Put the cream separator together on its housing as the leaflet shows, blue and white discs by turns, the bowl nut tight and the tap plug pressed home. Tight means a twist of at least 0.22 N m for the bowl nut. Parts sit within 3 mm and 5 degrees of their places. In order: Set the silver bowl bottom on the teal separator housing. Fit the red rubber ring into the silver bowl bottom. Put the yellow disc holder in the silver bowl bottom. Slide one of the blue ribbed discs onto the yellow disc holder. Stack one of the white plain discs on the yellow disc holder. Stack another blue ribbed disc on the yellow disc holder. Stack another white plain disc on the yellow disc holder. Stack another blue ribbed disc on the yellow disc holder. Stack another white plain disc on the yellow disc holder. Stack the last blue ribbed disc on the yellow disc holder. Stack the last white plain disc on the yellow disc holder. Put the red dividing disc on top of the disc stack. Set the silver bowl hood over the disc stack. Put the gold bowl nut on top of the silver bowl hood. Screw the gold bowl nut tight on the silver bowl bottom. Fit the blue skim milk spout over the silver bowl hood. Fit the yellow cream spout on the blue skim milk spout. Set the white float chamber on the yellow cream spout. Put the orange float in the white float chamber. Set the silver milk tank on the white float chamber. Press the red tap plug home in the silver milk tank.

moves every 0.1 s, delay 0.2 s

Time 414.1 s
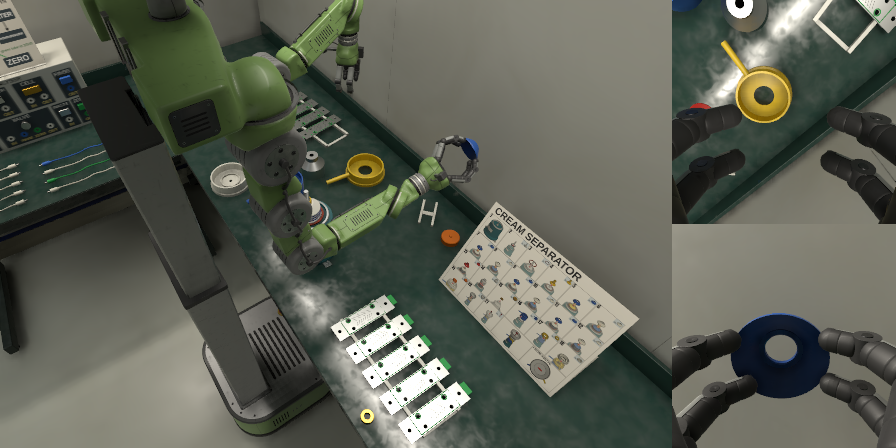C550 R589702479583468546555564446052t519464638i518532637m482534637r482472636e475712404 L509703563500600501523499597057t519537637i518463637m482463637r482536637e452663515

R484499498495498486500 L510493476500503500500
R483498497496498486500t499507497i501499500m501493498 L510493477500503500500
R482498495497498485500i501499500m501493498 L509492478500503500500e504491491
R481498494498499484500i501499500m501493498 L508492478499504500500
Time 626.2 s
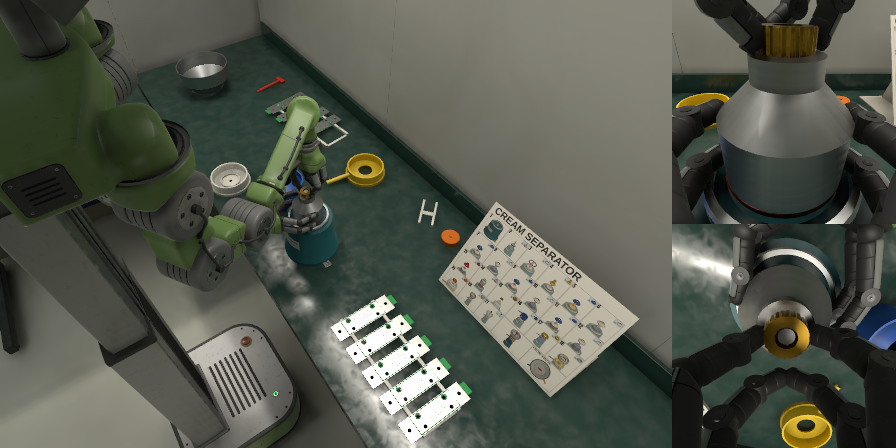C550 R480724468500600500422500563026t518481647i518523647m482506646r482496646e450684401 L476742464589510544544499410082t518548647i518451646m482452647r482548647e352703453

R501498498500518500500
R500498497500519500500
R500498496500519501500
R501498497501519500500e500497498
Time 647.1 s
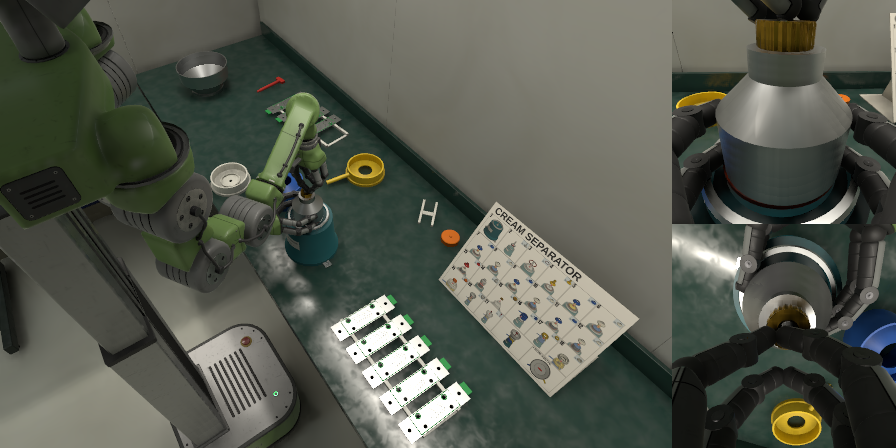C550 R480722469501600500416500554000t518488645i518502643m482505647r482493648e450682402 L475743464589510544544500410082t518550646i518452646m482450646r482549646e352703453

Rt500505498i500505505m500493497r500511495 Lr500467495
Rt500513495i500497500m500486493r500524487 Lt501478498i500532495m500534496r500466496
Rt500519491i500484490m500476485r500534480 Lt501478499r500466495
Rm500477486r500532481 Lt500480499i500531496m500532496r500467495
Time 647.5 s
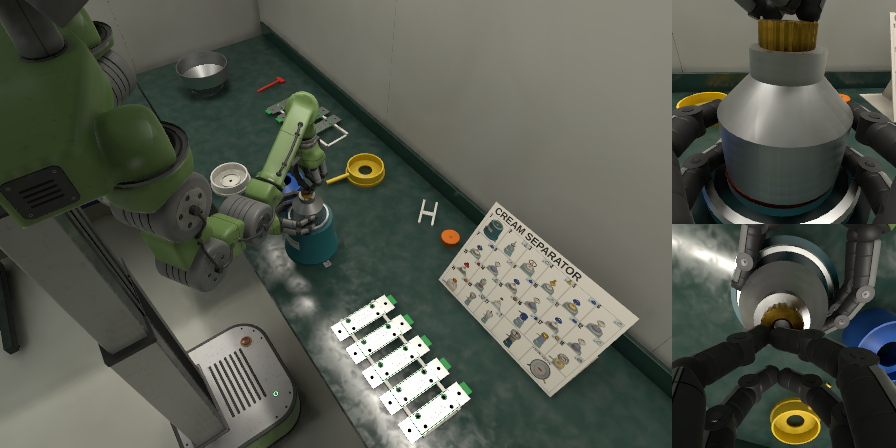C550 R480721469501600500416501554000t519485646i518500643m482502646r482489650e450682402 L475743464589510544544500410082t518550646i518452646m482451646r482549646e352703453

Rt500516493 Lt500480499i500532496m500531496r500468495
Ri500488495m500481489 Lt501481499i500529497m500531497r500469497
Lt501478498i500532495m500534496r500467496
Rm500487494r500537478 Li500533495m500535496
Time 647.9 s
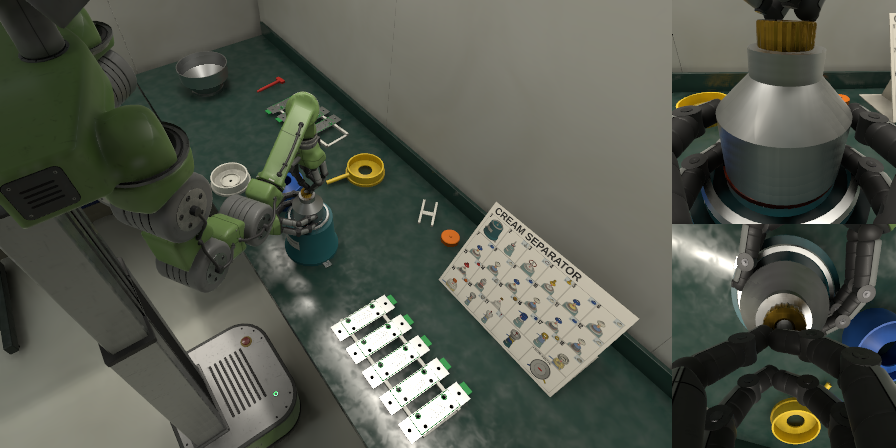C550 R480721469501600500416500554000t519486646i518496638m482496641r482488650e450682402 L475743464589510544544500410081t518550647i518452646m482450646r482549646e352703453

Rt500519491i500489497m500490497 Lr500463494
R499510495500502501500 Lm500535495r500465495
R500509495500509501500 Li500531495m500532495r500469495
R501510494500516501500 Li500533494m500535495r500465495
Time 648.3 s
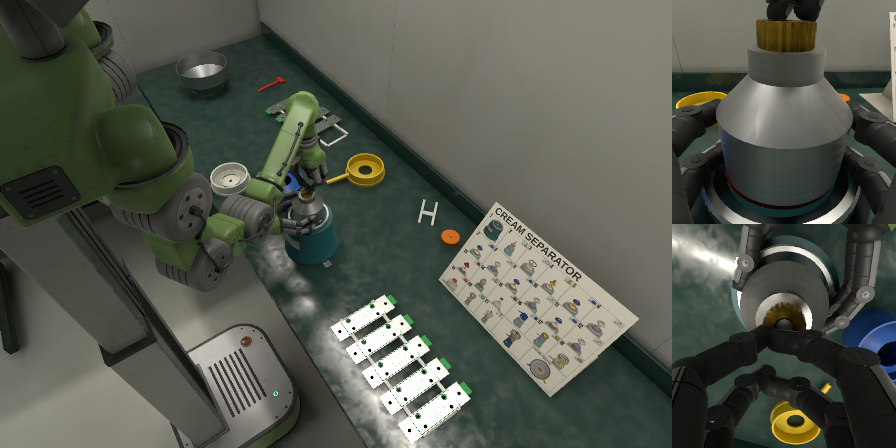C550 R480721469500600500416500554000t519487646i518495638m482490637r482487650e450682402 L475743464589511544544500410079t518548647i518453646m482452646r482547646e352703453

R501510494500519501500 Li500533495
R501510493500519501500i500489496e499504495 Lm500534496
R500510493500519501500 Lt500481499i500530496m500530497r500469496
R500510493500517501500 Lm500532496
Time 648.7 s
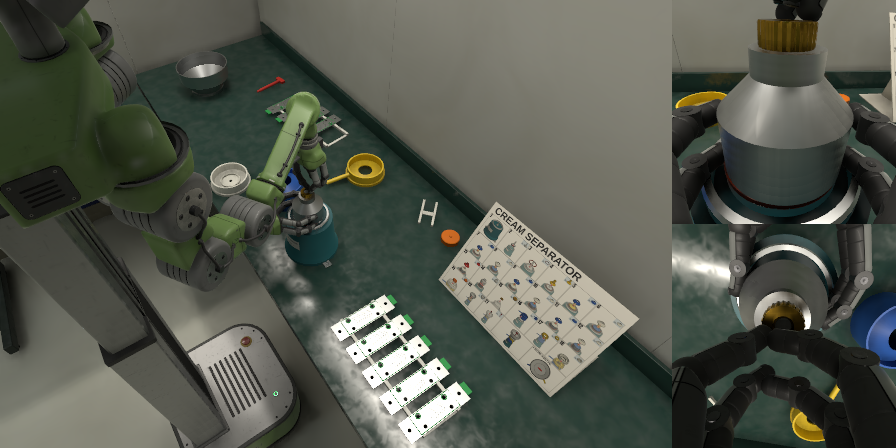C550 R481721469501600500428500569000t519486646i518496639m482489637r482486651e450683402 L475743464589510544544500410079t518548646i518453646m482452646r482548646e352703453

R499510494500511501500r500537479
Rr500539478 Lt501477498i500535495m500536495r500464495
Lr500465496
Lr500464495
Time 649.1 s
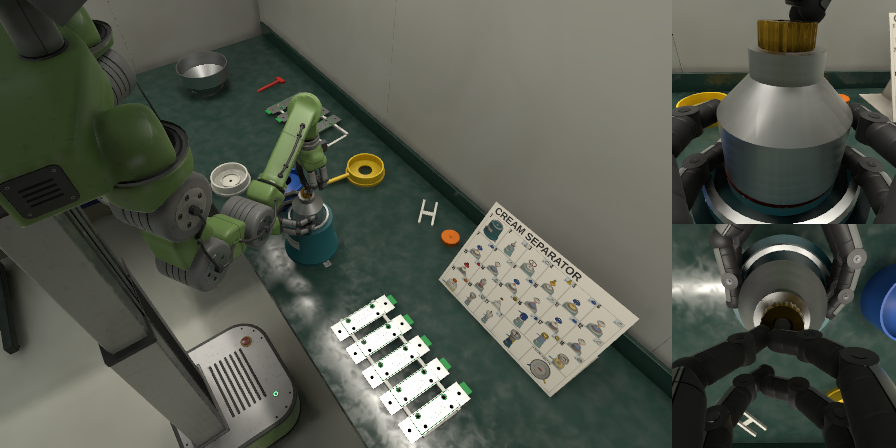C550 R481721468501600501445500584000t518485647i518496638m482489636r482485651e451683401 L475743464589510544544500410084t518550647i518451646m482450646r482549646e352703453

Lt500476498
hold
hold
Li500533495r500465495
